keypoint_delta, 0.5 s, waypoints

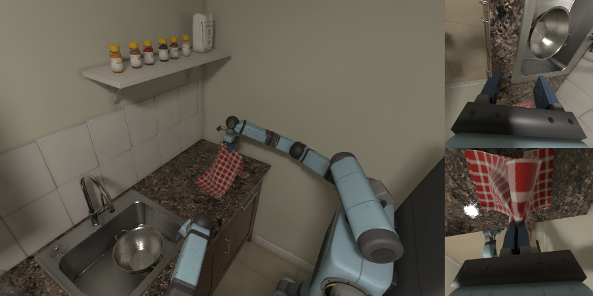R 90 770 1182, 0 100 -1, 55 0 83, 3. L -97 833 586, -35 91 22, -77 -42 48, 60. Camera 1921, 3 54 84, 100 -6 0

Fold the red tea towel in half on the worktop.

R515442524497500496502500503 L500500500500500500500500500
